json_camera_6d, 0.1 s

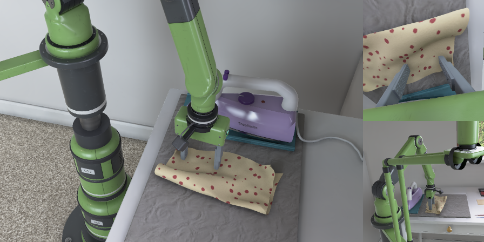R 45 91 964, 1 71 71, -93 -25 26, 70. Camera 769, 0 -71 -70
{"arm": {"position": [0.045, 0.091, 0.964], "rotation": [-0.362, 0.659, -0.659, -0.932, -0.252, 0.260], "gripper": 0.070}}

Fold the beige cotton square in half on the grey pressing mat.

{"arm": {"position": [0.038, 0.091, 0.943], "rotation": [-0.362, 0.652, -0.666, -0.932, -0.254, 0.258], "gripper": 0.070}}
